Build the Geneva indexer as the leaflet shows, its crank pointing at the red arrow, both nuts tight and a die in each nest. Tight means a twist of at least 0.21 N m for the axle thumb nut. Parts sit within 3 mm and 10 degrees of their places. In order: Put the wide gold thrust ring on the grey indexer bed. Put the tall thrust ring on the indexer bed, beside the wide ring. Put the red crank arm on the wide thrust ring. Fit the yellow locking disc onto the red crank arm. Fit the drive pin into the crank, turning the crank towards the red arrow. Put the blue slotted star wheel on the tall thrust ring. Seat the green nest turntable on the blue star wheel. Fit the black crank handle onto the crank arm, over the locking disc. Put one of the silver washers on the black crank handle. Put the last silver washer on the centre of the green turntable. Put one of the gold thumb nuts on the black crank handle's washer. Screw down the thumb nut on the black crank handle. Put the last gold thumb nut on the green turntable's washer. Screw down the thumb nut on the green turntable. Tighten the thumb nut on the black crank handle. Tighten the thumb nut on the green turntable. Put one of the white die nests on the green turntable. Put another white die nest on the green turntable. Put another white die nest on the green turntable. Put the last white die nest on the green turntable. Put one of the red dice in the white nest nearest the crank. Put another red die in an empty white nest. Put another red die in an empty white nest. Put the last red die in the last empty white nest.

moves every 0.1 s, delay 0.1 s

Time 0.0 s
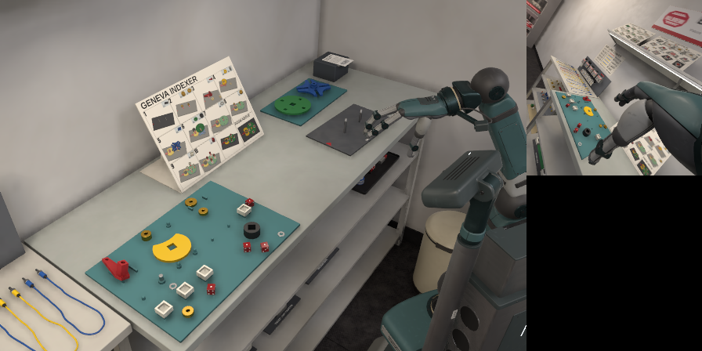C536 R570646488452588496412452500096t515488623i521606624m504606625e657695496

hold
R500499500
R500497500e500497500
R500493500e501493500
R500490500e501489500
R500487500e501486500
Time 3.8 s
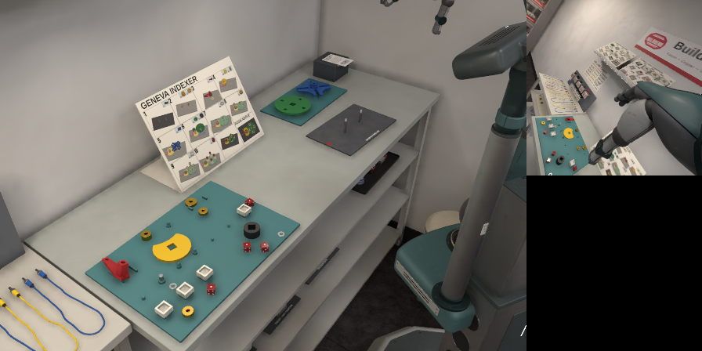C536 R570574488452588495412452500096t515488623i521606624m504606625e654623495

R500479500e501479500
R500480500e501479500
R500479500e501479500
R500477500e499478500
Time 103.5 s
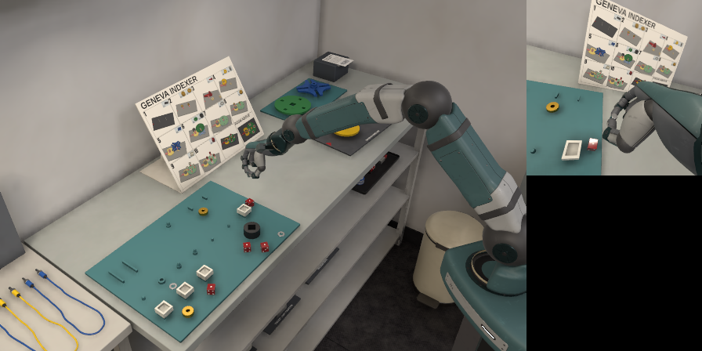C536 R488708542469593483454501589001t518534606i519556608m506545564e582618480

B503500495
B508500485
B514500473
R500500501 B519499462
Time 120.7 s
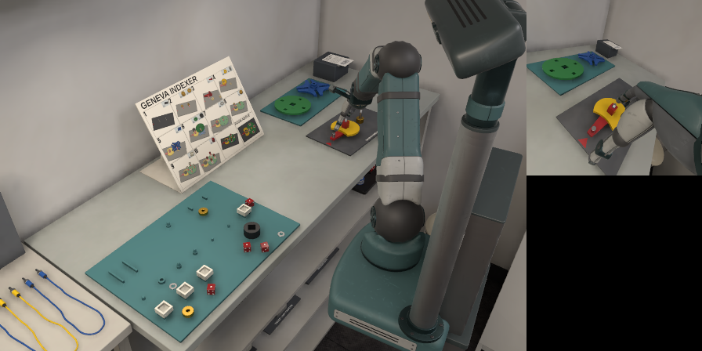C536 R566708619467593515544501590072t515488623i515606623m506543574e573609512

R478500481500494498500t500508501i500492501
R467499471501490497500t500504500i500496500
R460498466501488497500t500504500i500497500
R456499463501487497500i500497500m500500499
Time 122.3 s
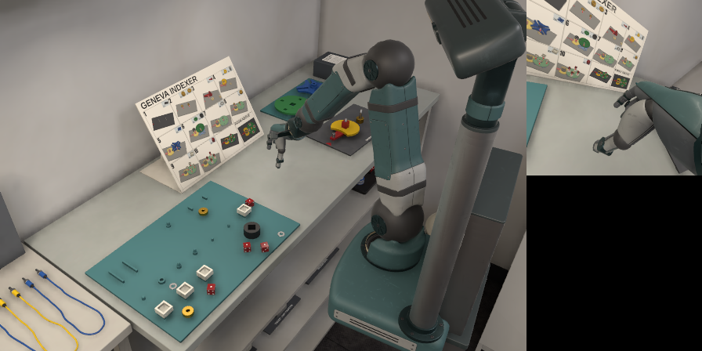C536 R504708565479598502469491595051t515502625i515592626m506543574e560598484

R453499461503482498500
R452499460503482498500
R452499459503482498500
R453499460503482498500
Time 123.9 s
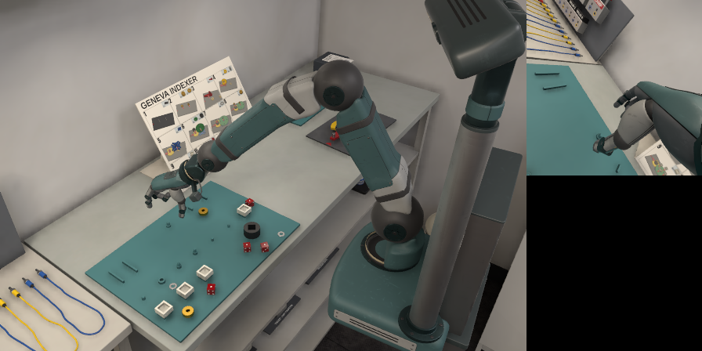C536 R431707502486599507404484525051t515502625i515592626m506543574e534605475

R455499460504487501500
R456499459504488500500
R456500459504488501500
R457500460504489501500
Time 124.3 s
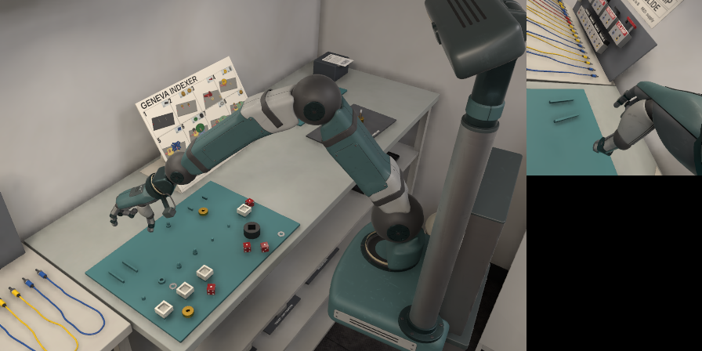C536 R413706486484598511401484505051t515502625i515592626m506543574e523611471

R459500463503490501500
R467499469503492501500
R476499477502494501500
R486499486501497501500
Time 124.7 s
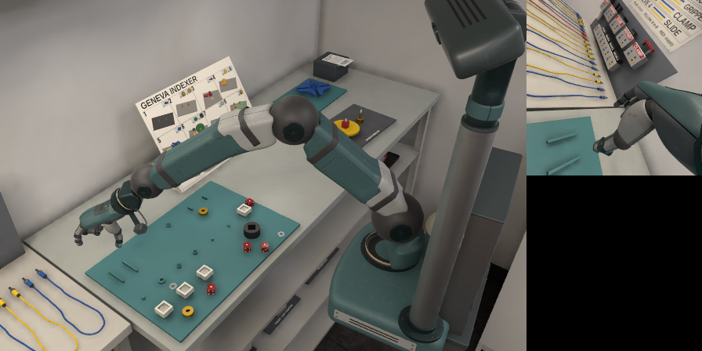C536 R396706472482598513402484490051t515502625i515592626m506543574e513619467

R492500492501498501500
hold
hold
hold
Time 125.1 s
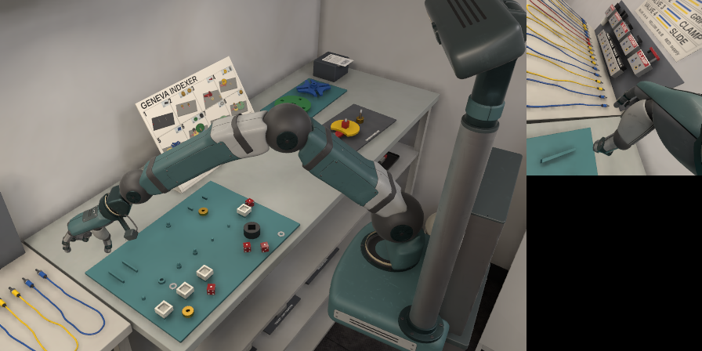C536 R392706468481597514402483486051t515502625i515592626m506543574e510622465

B499500499
B494500494
B484500485
B474501474
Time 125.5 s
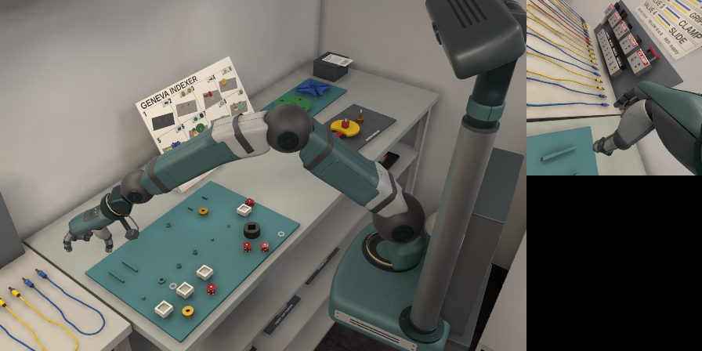C536 R393706469481597514402483487051t515502625i515592626m506543574e511622465

R501498500 B464501464
R500499501 B456502457
R501500500 B448502450
R502499500 B442503443
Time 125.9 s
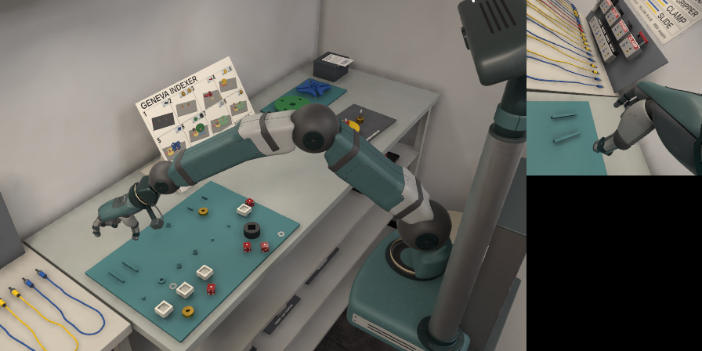C536 R407706480483597516402483496051t515502625i515592626m506543574e524622465

R501499500 B436504438
B433504434
B431504434
R500500500 B429504432
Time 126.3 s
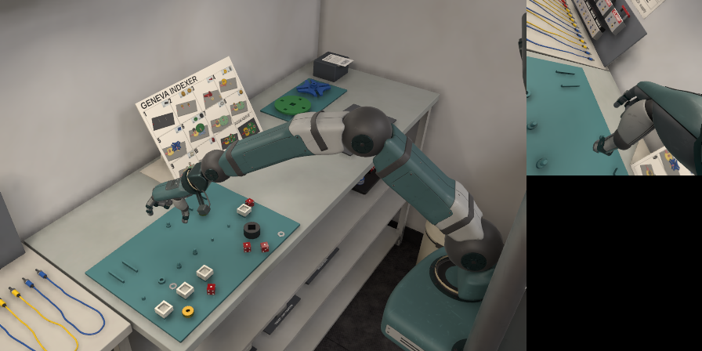C536 R440706498486597519403483516051t515502625i515592626m506543574e548622461

B430504432
B433504434
B437504438
B441504443
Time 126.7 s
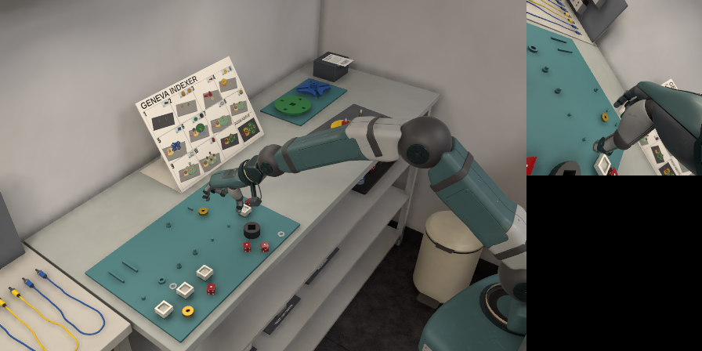C536 R475706510490597522408483535051t515502625i515592626m506543574e574622451

B448503450
B456502459
R499501501 B465502467
R499501500 B474501475
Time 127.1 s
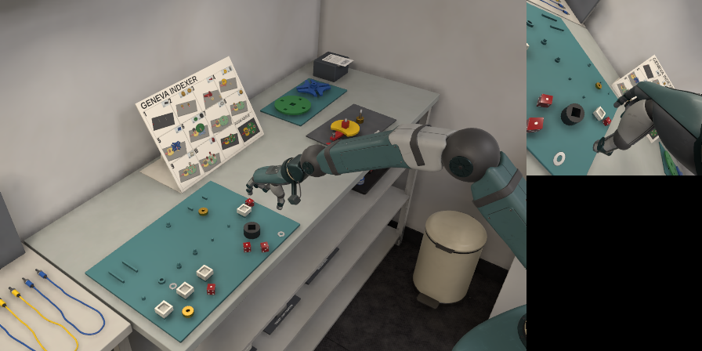C536 R501706513493597523414483548051t515502625i515592626m506543574e592622440

B484501486
R499500500
B504501496
R499501501 B512501493
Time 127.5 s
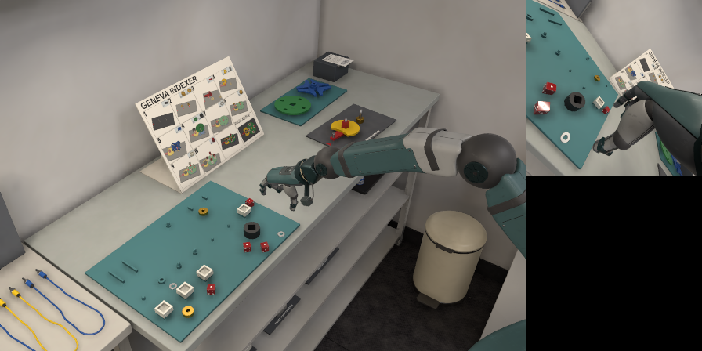C536 R508706512494597523416483551051t515502625i515592626m506543574e597622436

B520500486
B528500481
B536500477
R501500501 B543499474
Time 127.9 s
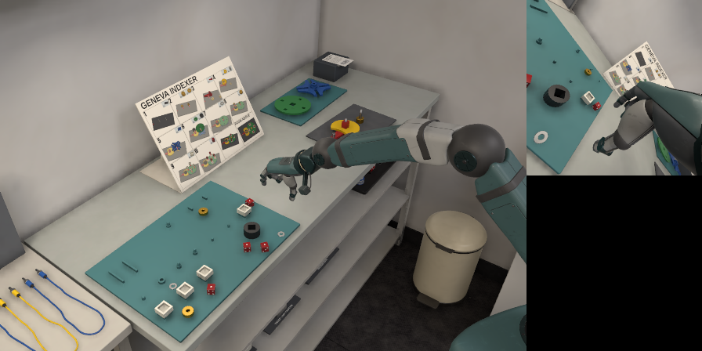C536 R508706523494597523417483553051t515502625i515592626m506543574e596622444

R501500501 B549499470
B555499469
B560498467
B565498463
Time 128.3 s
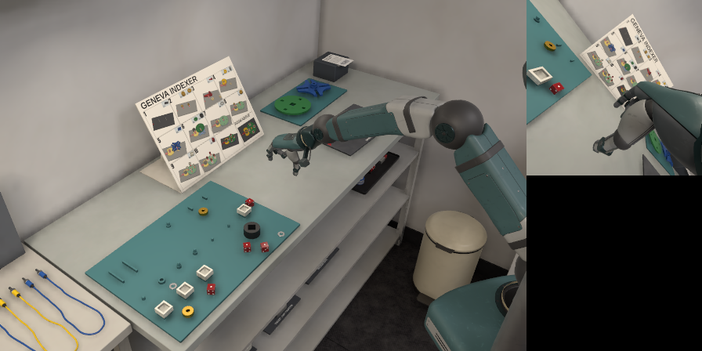C536 R514706556496597524422483560051t515502625i515592626m506543574e594622467

B568497462
B570497462
B572497462
B574497462
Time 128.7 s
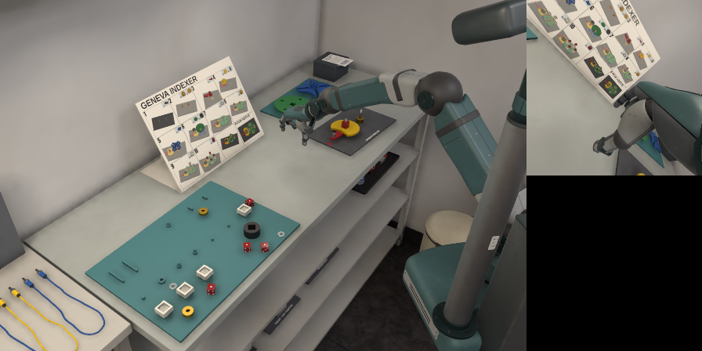C536 R525706598499597524429483568051t515502625i515592626m506543574e595622499

B573497462
B572497462
B570497464
B567497466
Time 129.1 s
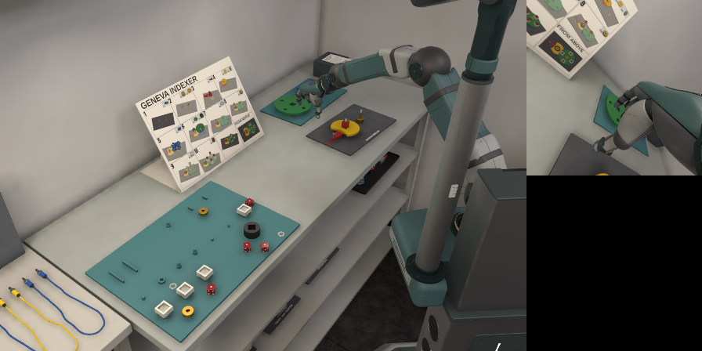C536 R541706640502597524437483576051t515502625i515592626m506543574e600622534

B564497469
B560498471
B554498475
B547498477
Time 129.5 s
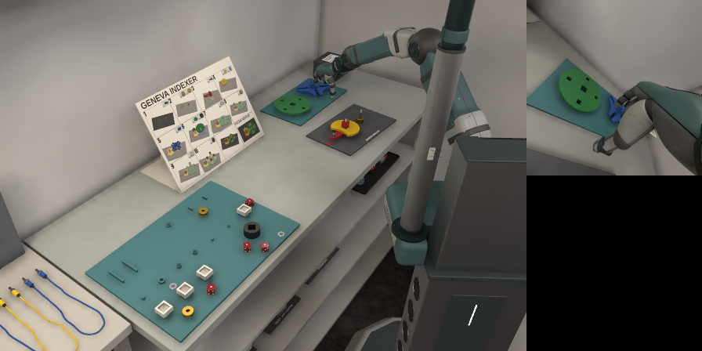C536 R558706675504597523444483581051t515502625i515592626m506543574e607622565

B540499480
B534499485
R499499499 B527499488
B518499491
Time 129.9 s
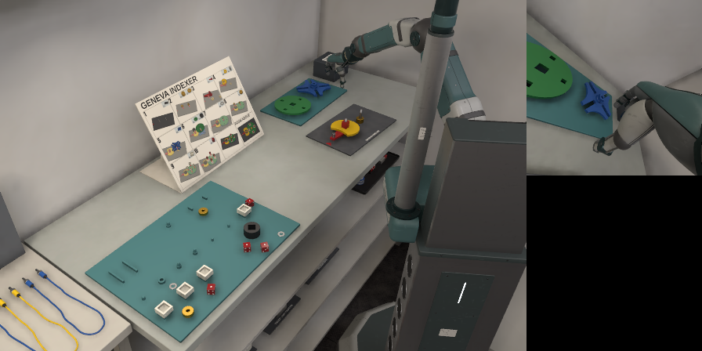C536 R570706695505597523449483584051t515502625i515592626m506543574e613622584

B510499496
hold
hold
hold
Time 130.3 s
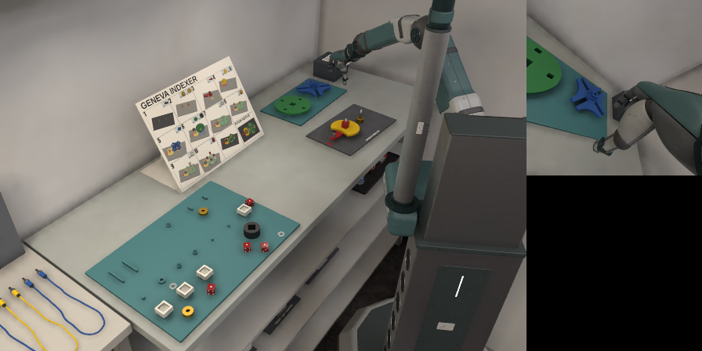C536 R572706699506597523450483585051t515502625i515592626m506543574e615622589

hold
hold
hold
hold
R495502504501497498500 B500500500
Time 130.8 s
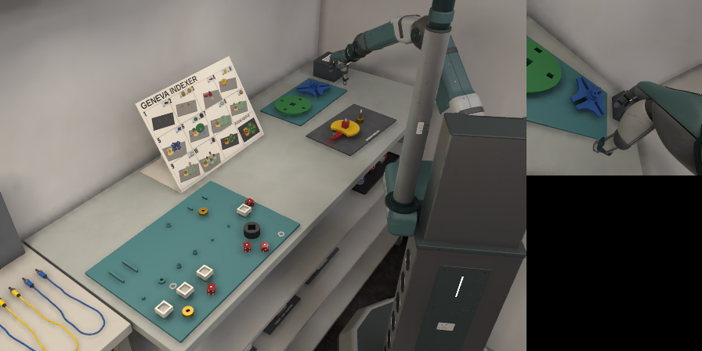C536 R573706699506597523450483585051t515502625i515592626m506543574e615622589

R490505508503494496500
R484508512504491494500
R480510514505489492500
R478511516506488491500
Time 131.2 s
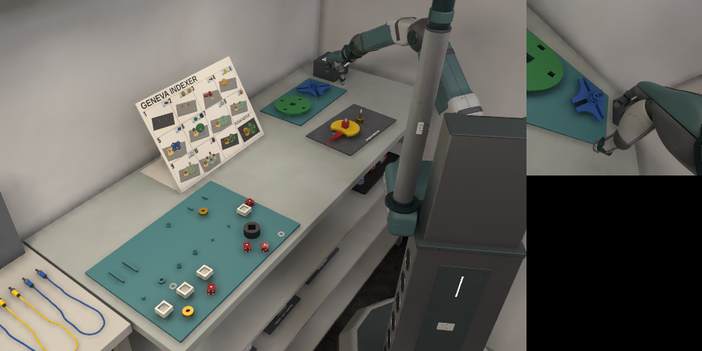C536 R569708702509596527443483580051t515502625i515592626m506543574e613626592

R478511517507488491500
R478511516507488491500
R478511515506489492500
R483512512505492494500
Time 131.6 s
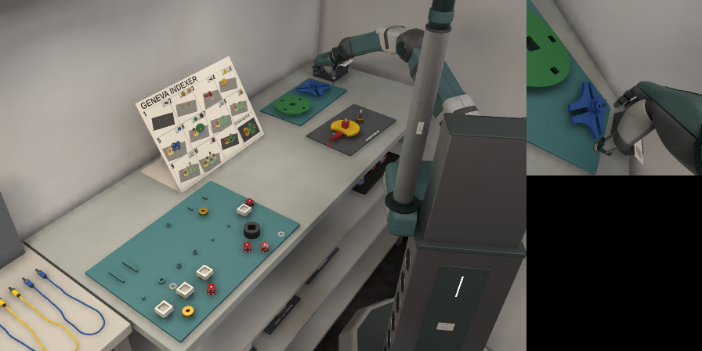C536 R560712710516591537428485567051t515502625i515592626m506543574e608636597

R489512508504494496500
R495509503
R498505501
R499502500
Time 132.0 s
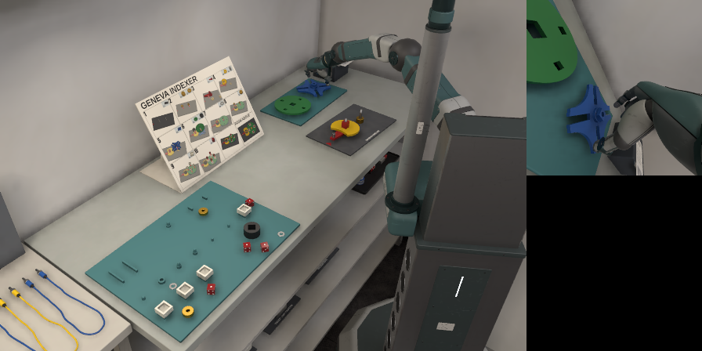C536 R555717714519588544421487560051t515502625i515592626m506543574e605643600

hold
hold
hold
hold
R500508500
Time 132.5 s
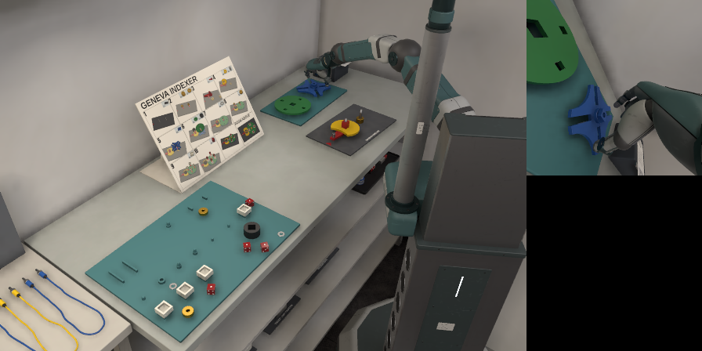C536 R555717714519588544421487560051t515502625i515592626m506543574e605644601

R500515500
R500517500
R500514500
R500510499
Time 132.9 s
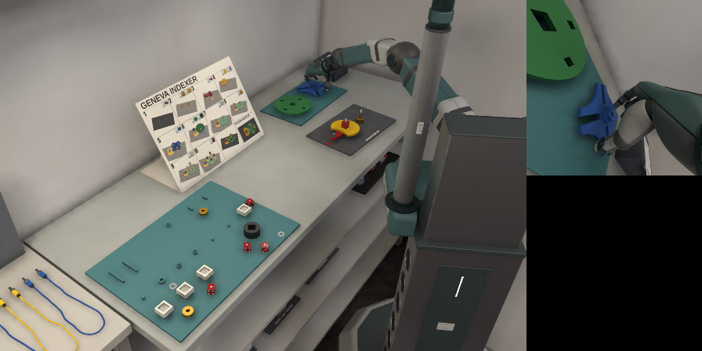C536 R555723714519588544421487560051t515502625i515592626m506543574e604646601

R500506500
R500503500
hold
hold
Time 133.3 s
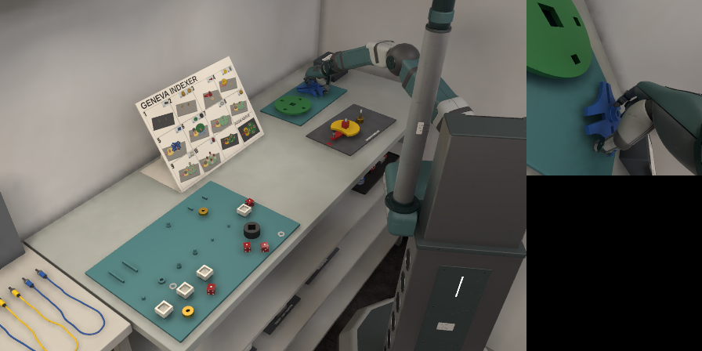C536 R555725714519588544421487560051t515502625i515592626m506543574e604648602

Rt500505500i500495500
Rt500511500i500489500
Rt500511500i500489500
Rt500502500i501498500m500500499
Rt500506500i501494500m500500498
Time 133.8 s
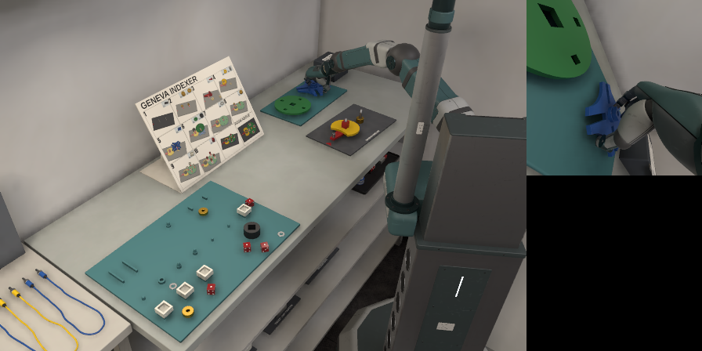C536 R555725714519588544421487560042t515508625i515586625m506544574e604647602

Rt501512500i502488500m500500497
Rt501514499i502485499m500500497
Rt501516499i501484499m500500497
Ri501484499m500500497
Rt501516498m500500497
Ri502484499m500500497
R500500500
R500496500m500500497
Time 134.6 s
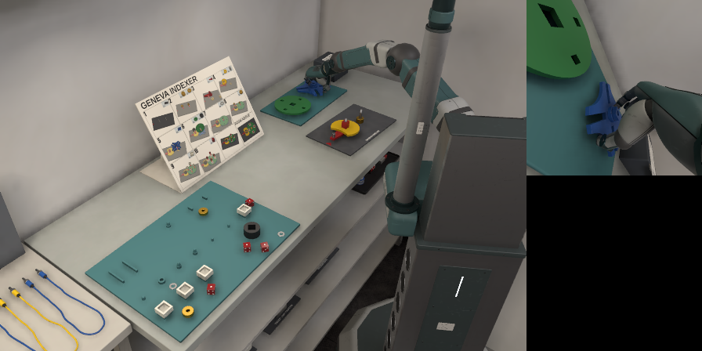C536 R555725714519588544421487560039t515510624i514585625m506544567e604647602

R502490498
R511482489500501500500m500500497
R520477479500502501500
R526474472501502501500
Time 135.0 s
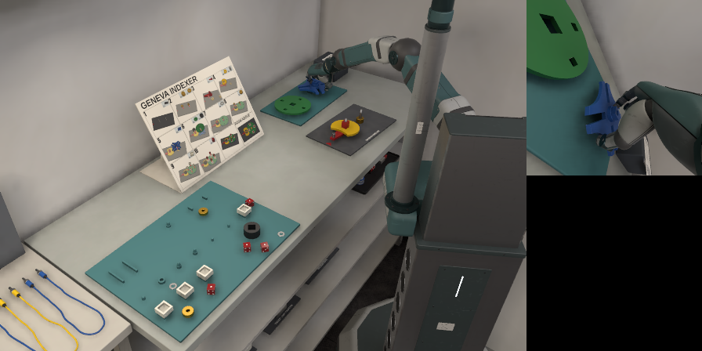C536 R558721711519588544422487561039t515510624i515584626m506544564e605643600

R528474470501502501500m500501499
R529475469500503501500
R529476471
R524480476500502500500
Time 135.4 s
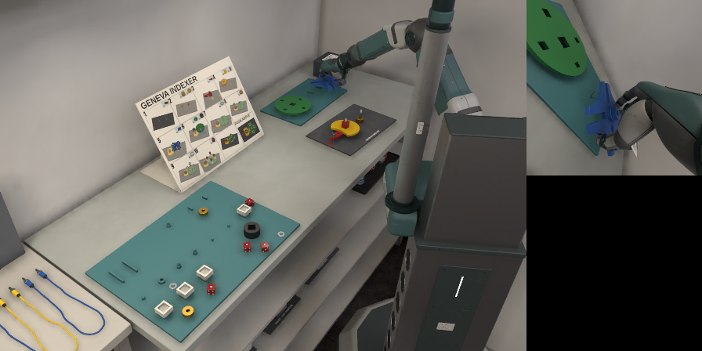C536 R569710698519588544424485563039t515510624i515584626m506545563e612624590

R517485482500502500500
R511491489
R507494494
R504497498
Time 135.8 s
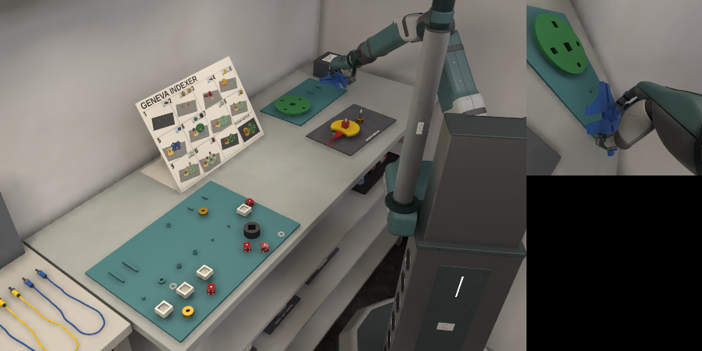C536 R575705691520588544425484565040t515510624i515584626m506545563e616615582

Rt502515499
hold
hold
B496500500
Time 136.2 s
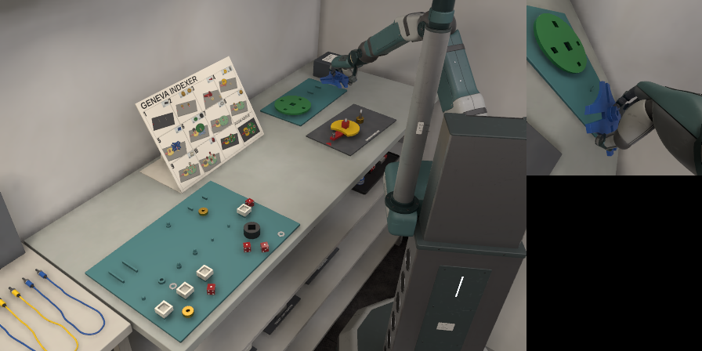C536 R576705691520588544425485565040t516510624i515584626m506545563e617615582

B484500500
B468500500
B455500499
B452500498
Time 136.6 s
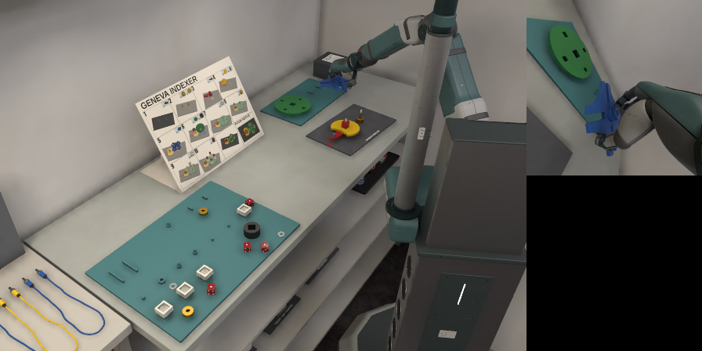C536 R574705682520588544425485565040t516510624i515584626m506545563e615615575

B458500498
B471500499
hold
hold
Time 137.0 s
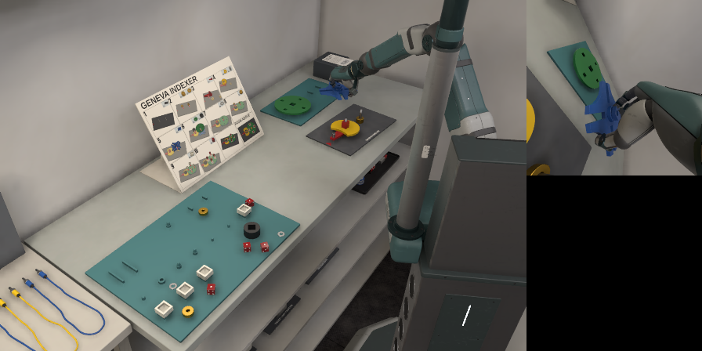C536 R572704666520588544425485565040t517510624i515584626m506545563e613615558

hold
hold
hold
hold
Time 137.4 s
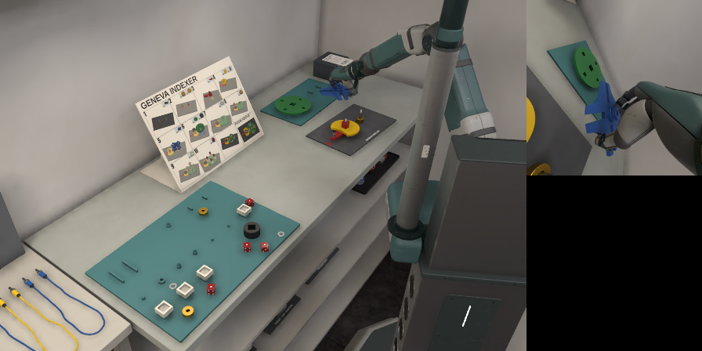C536 R573705667520588544425485565040t517510624i515584626m506545563e613615558

hold
hold
hold
hold
R508500492500501500500
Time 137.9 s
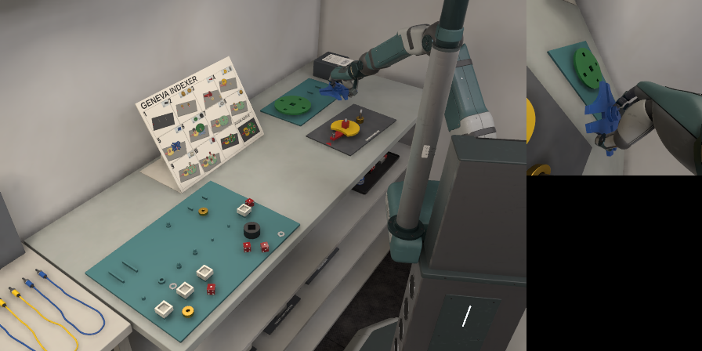C536 R572705667520588544425485565040t517510624i515584626m506545563e613615558

R518502484501502501500
R528503475501503501500
R533504470501504501500
R536506469501505501500
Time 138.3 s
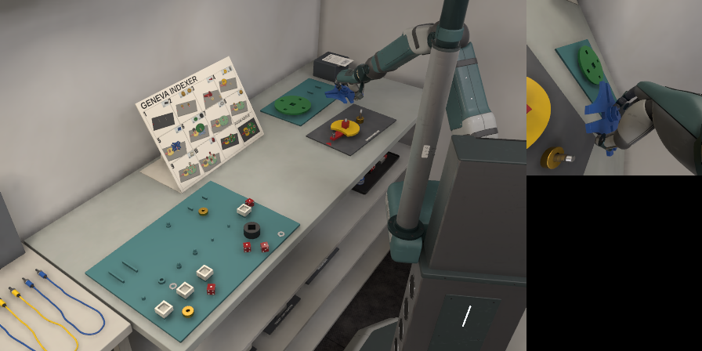C536 R579706661521587544427484566040t517510624i515584626m506545563e616611554

R534508471501505501500
R522511481t500516499
R510513492
R503511499
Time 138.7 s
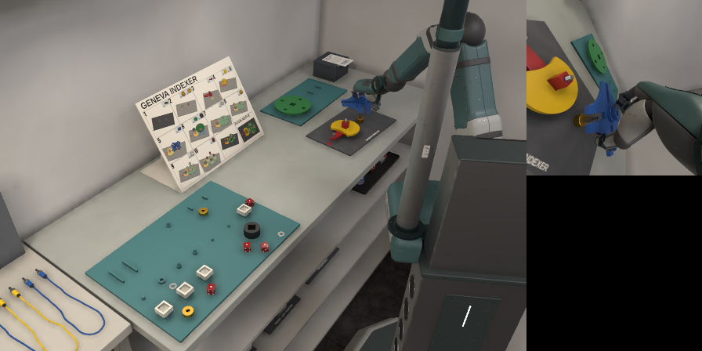C536 R591709649522587544431481570040t516510624i515584626m506545563e621606547

R502506501
R501501500
R500500500500500500500
hold
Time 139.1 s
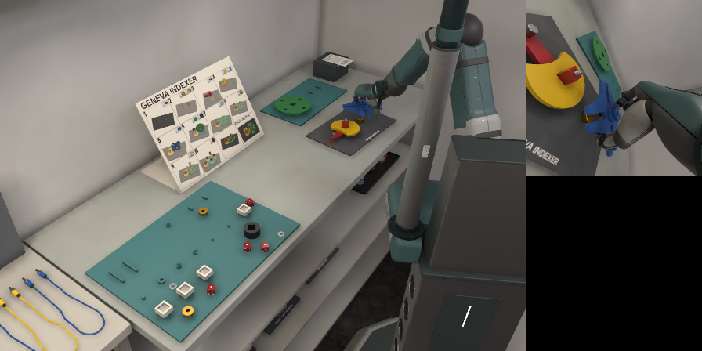C536 R592712649522587544431482571040t516510625i515584626m506545563e621607549

hold
hold
R499500499500499499500
hold
R499502500500499499500
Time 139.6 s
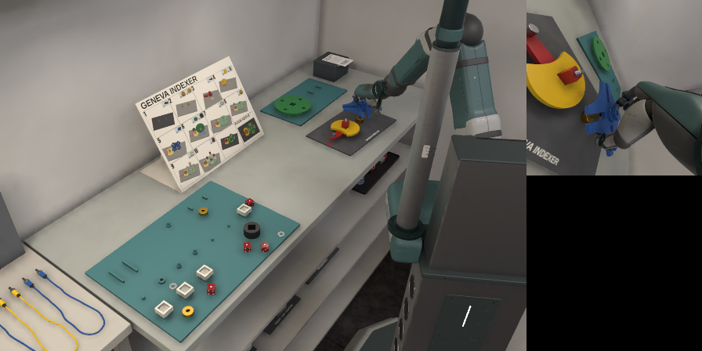C536 R592713649523587544431483570040t516510625i515584626m506545563e621607549

R500505500
R500507500
R500507500
R500506499
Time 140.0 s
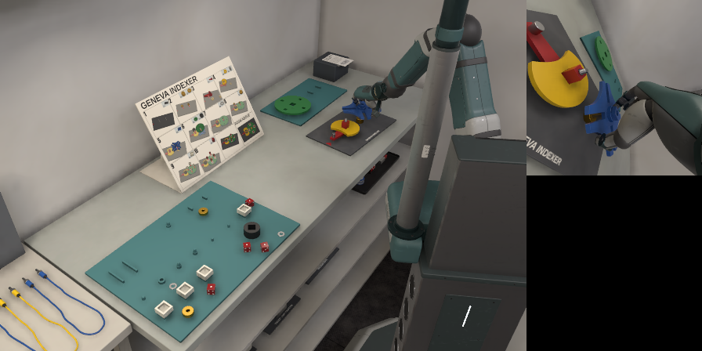C536 R592715649523587544430483570040t516510625i515584626m506545563e620608550

R500505499
R500503500
R500502500
R500502500500500500500
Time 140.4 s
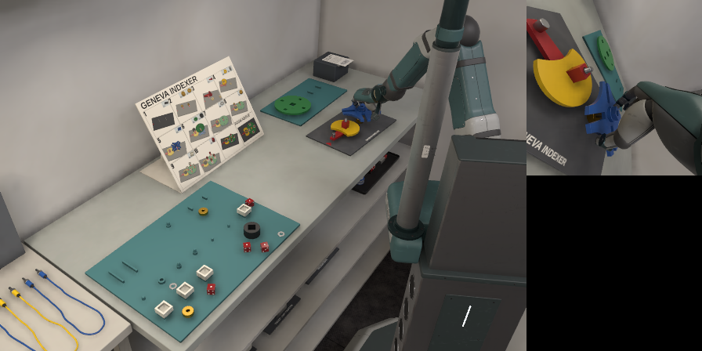C536 R592717649523587544430483570040t516510625i515584626m506545563e620609552

hold
hold
R500499500
R500497500
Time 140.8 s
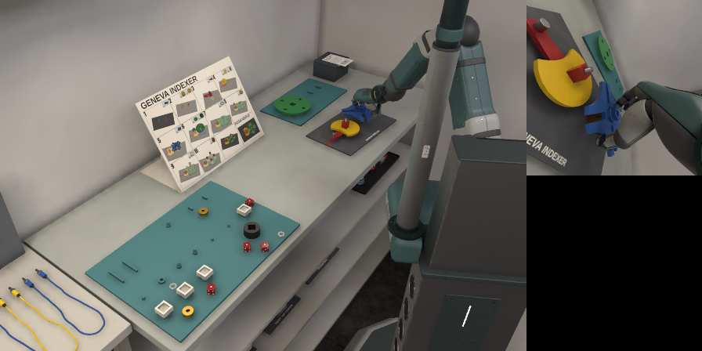C536 R592717649523587545430483570040t516510625i515584626m506545563e620609552

hold
hold
hold
hold
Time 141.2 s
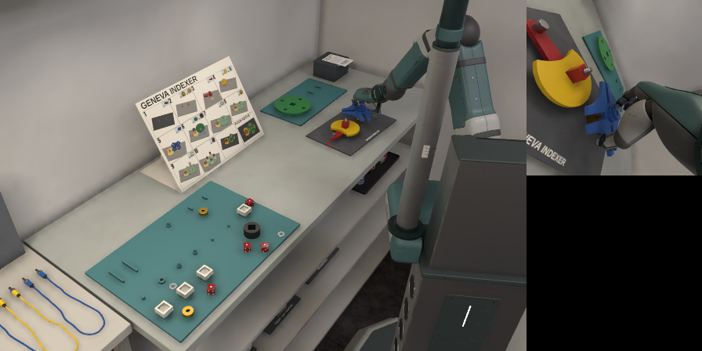C536 R592716649523587544430483570040t516510625i515584626m506545563e620609551

hold
R501499500500501501500
R501500500
R500502500
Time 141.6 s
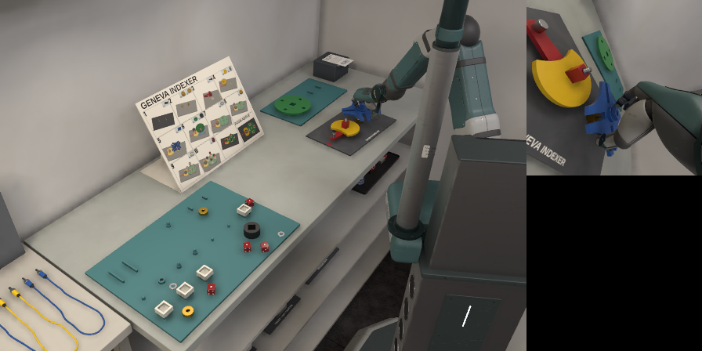C536 R592716649523587544431483570040t516510625i515584626m506545563e620608551

R500503500
hold
hold
hold
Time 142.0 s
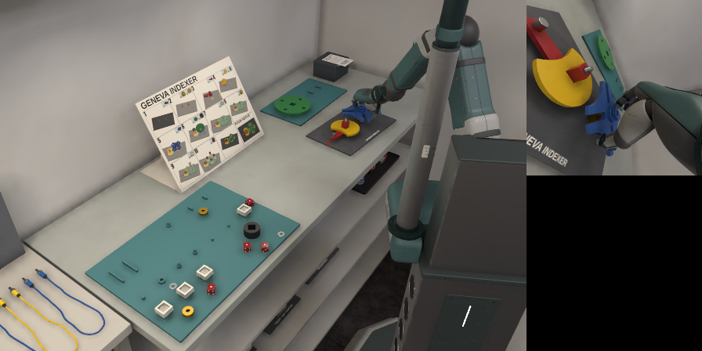C536 R592717649523587544431483570040t516510625i515584626m506545563e620609552

hold
hold
R500504500
R500508500
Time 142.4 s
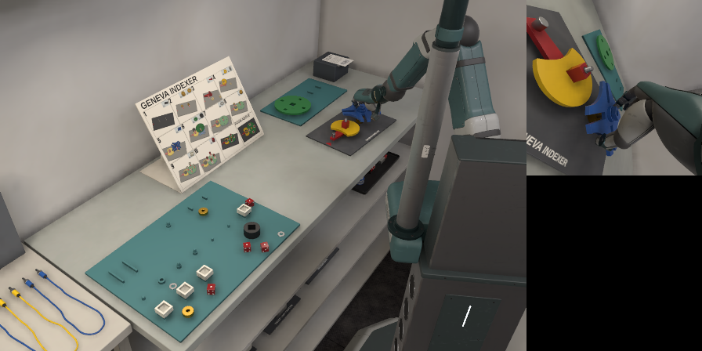C536 R592717649523587544431483570040t516510625i515584626m506545563e620609552

R500507500
R500503499
R500501499
hold
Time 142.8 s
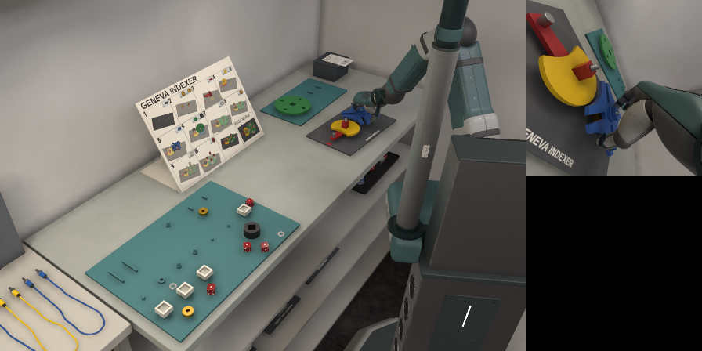C536 R592720649523587544431483570040t516510625i516584626m506545563e619610554

hold
hold
hold
R500500500
R500502499
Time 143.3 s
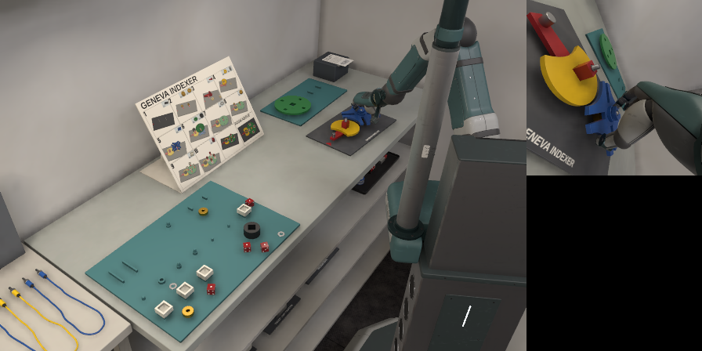C536 R592720649523587544431483570040t516510625i516584626m506545563e619610554

R500504499
R500505500
R501504500
R501502499
